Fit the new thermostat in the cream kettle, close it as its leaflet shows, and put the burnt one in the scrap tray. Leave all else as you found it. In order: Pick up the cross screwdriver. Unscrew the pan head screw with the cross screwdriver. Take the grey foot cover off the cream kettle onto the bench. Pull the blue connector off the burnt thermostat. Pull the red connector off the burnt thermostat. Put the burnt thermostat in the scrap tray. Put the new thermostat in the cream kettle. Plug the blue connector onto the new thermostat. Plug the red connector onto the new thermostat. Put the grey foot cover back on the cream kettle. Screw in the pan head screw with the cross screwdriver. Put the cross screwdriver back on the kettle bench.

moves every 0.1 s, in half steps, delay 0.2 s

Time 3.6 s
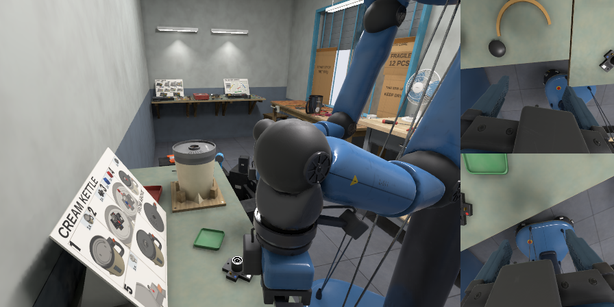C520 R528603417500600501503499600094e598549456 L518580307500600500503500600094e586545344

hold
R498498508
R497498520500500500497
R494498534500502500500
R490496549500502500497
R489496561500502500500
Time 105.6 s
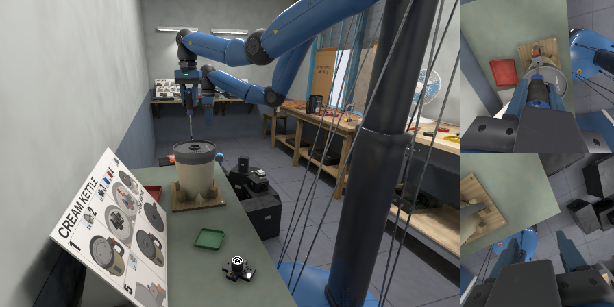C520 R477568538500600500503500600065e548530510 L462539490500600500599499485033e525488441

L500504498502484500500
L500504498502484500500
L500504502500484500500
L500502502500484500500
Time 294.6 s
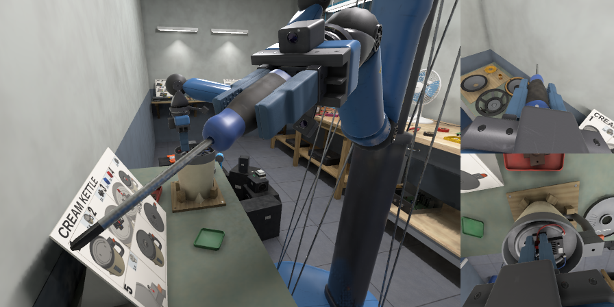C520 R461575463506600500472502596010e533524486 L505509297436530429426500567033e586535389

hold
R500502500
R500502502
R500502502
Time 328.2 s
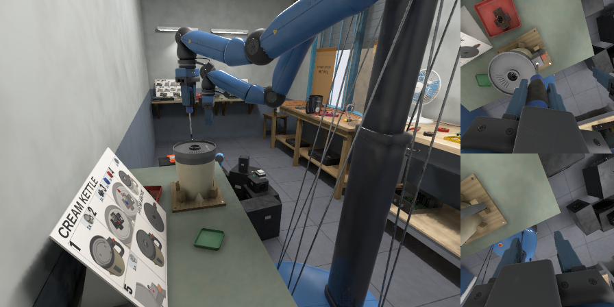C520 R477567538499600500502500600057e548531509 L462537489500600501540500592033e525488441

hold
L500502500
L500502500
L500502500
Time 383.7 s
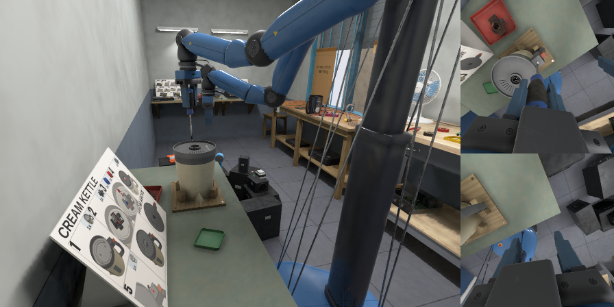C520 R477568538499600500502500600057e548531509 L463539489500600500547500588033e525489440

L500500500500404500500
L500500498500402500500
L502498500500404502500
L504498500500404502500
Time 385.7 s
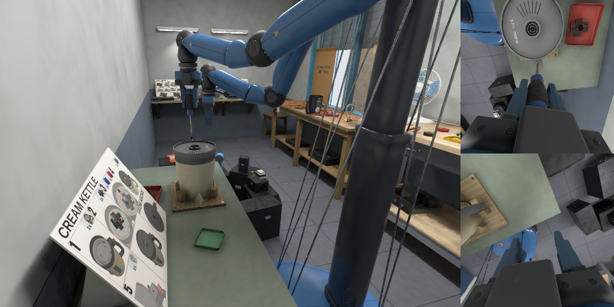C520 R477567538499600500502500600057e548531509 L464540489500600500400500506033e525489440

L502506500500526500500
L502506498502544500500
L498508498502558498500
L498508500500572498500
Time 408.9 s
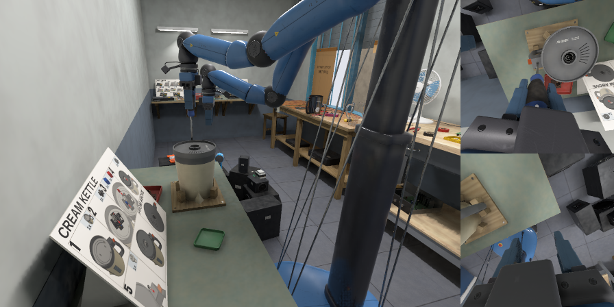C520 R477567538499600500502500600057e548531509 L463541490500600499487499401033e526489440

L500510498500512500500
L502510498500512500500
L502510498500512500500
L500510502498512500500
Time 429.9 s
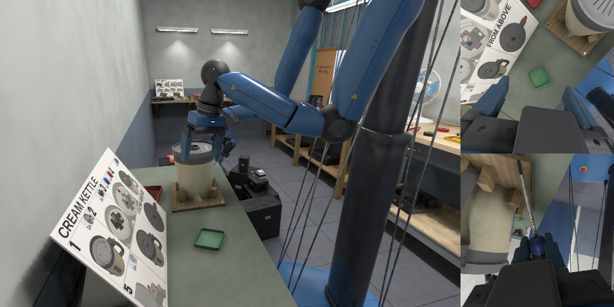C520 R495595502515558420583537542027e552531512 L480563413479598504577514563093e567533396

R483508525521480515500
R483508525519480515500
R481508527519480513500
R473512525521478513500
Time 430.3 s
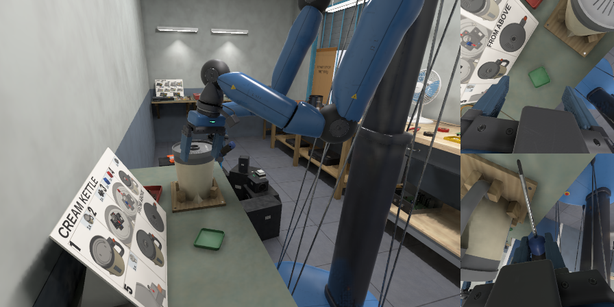C520 R491597508519572433570538560027e548530512 L480563413479598504577514563093e567533396

R465514524521478515500
R461516522519480515500
R461516520519480513500
R459514520519478513500
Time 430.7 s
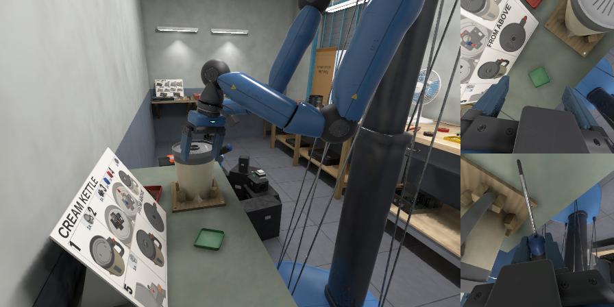C520 R485599513520583448555534576027e544529513 L480563413479598504577514563093e567533396

R459512520519478515500
R461512522519480515500
R463514520519480515500
R469520515519480515500
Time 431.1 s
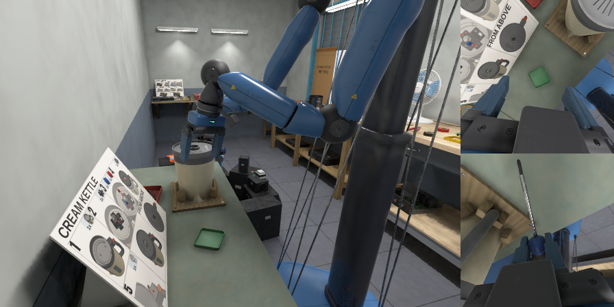C520 R476603518518591463538528588027e537526513 L480563413479598504577514563093e567533396

R475522513521480517500
R475524513521480517500
R472524511519480515500
R472524511519480515500
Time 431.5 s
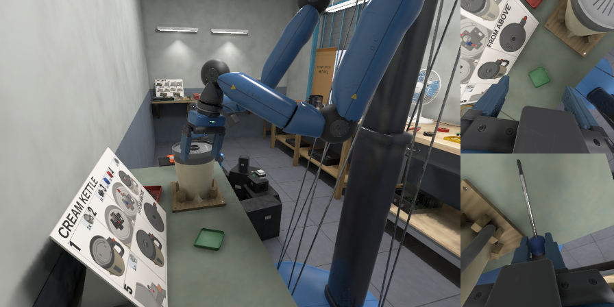C520 R469607521512597479521518596027e535525511 L480563413479598504577514563093e567533396

R474524511519482515500
R478530509517484513500
R480534507513488511500
R486532503506494506500
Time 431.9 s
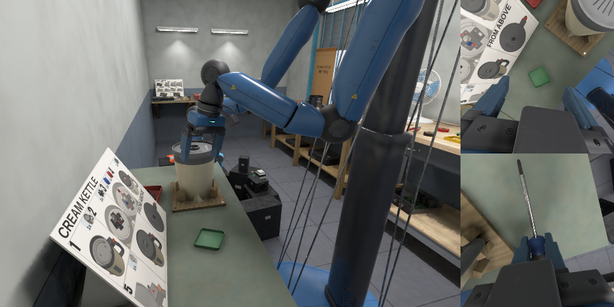C520 R463613524503600494505506600027e534525509 L480563413479598504577514563093e567533396

R494528500502498502500
R496516500
R500504500
hold
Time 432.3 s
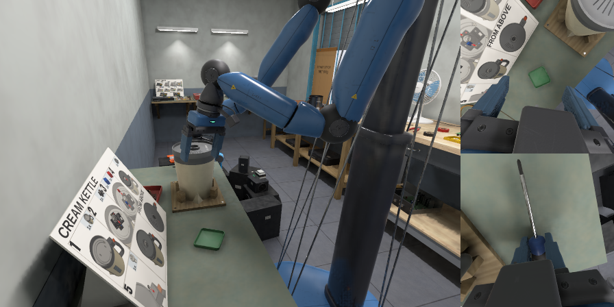C520 R460620525498600500499500600027e529522509 L480563413479598504577514563093e567533396

hold
hold
hold
R500500500
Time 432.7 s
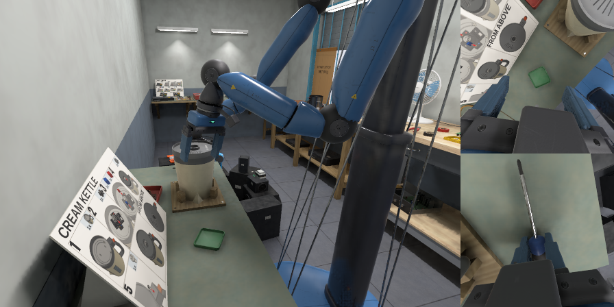C520 R460621525498600500499500600027e529522509 L480563413479598504577514563093e567533396

R500504500
R500508502
R500508502
R502508500
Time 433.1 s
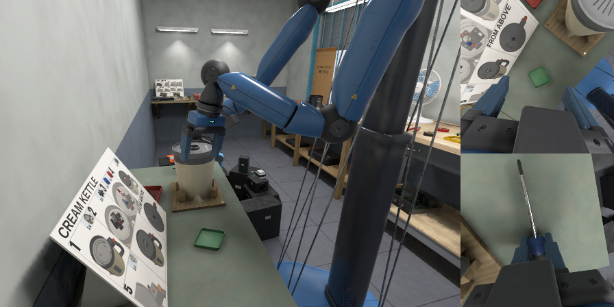C520 R460622525498600500499500600027e528521510 L480563413479598504577514563093e567533396

R502506500
R502504498
R500502498
R500504500
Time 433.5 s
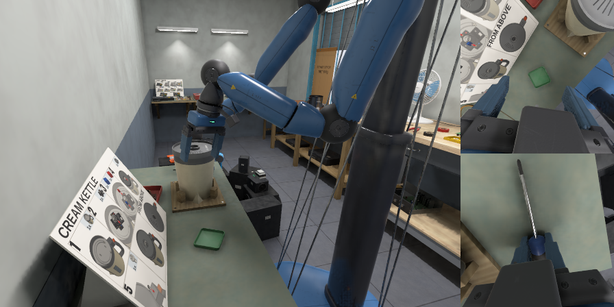C520 R460624525498600500499500600027e526520510 L480563413479598504577514563093e567533396

hold
R500502500
R500502500
R500500500
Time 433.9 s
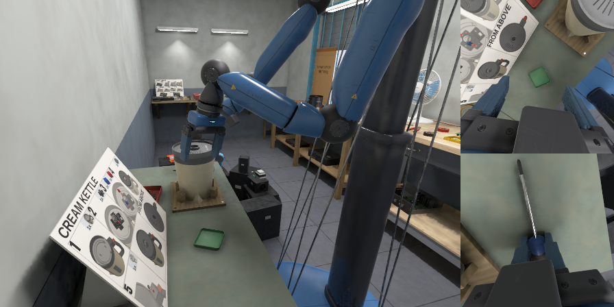C520 R460624525498600500499500600027e525519510 L480563413479598504577514563093e567533396

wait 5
R500498500500500500515
hold
hold
R502500500
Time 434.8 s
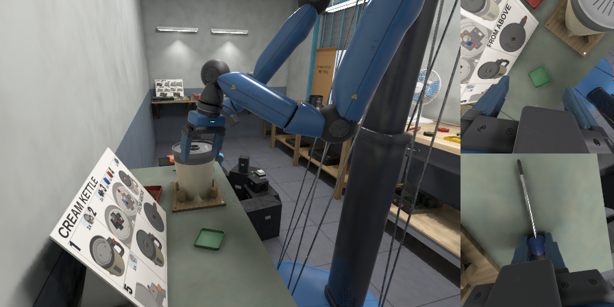C520 R460624525498600500499500600027e525519510 L480563413479598504577514563093e567533396

hold
hold
hold
hold
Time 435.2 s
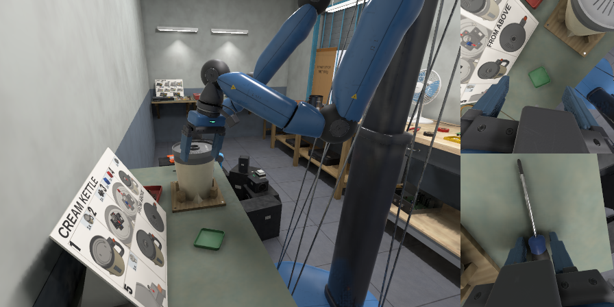C520 R460624525498600500499500600042e525519510 L480563413479598504577514563093e567533396

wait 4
R500486500500500500504
R500472500500500500511
R502458500
R504444500500500500520
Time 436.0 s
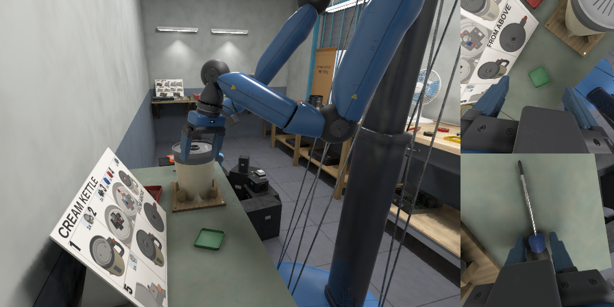C520 R460622525498600500499500600042e526520510 L480563413479598504577514563093e567533396

R512430503
R520420509500502500508
R529416513
R535418514500502498508
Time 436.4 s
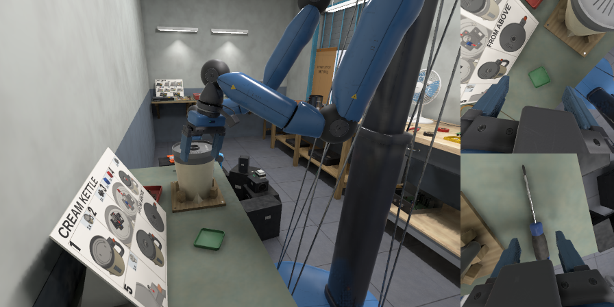C520 R462609525498600500499500600068e536526508 L480563413479598504577514563093e567533395

R541418516
R541418518500502498508
R541418520
R539422518500502498505
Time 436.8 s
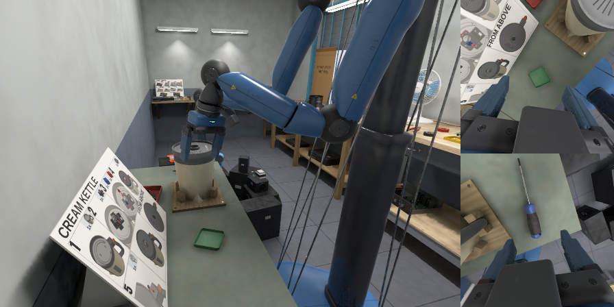C520 R470591529498600500501500600084e547530507 L480563413479598504577514563093e567533395

R533432515
R527446513500502498503
R519460511
R512472509
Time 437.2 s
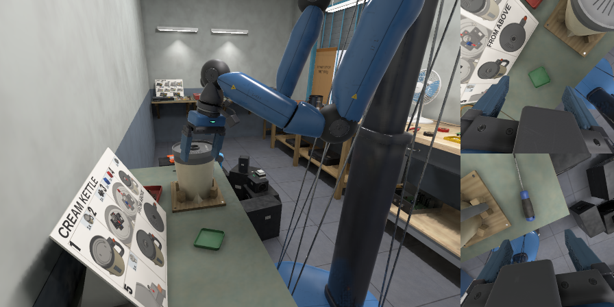C520 R478575532498600501502500600094e552532506 L480563413479598504577514563093e567533395

R508486506500500498500
hold
R500498500
hold
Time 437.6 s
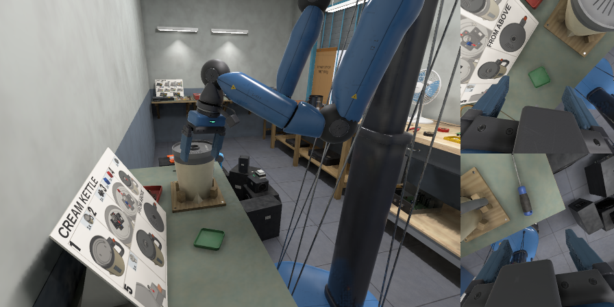C520 R480570534499600500502500600094e553532507 L480563413479598504577514563093e567533396

hold
hold
hold
R500500500
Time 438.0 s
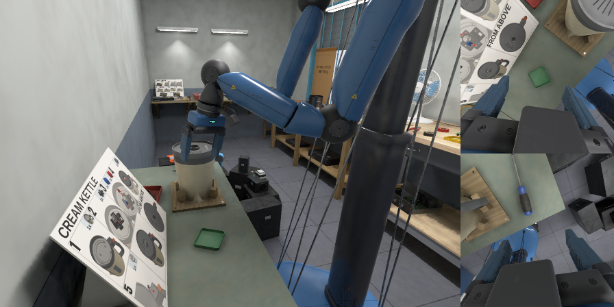C520 R480570534499600500502500600094e553532507 L480563413479598504577514563093e567533396

hold
hold
hold
hold
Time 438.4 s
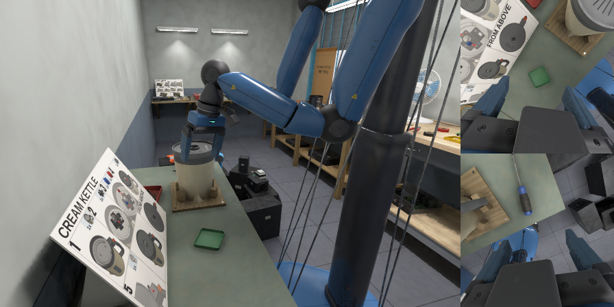C520 R480570534499600500502500600094e553532507 L480563413479598504577514563093e567533396

done
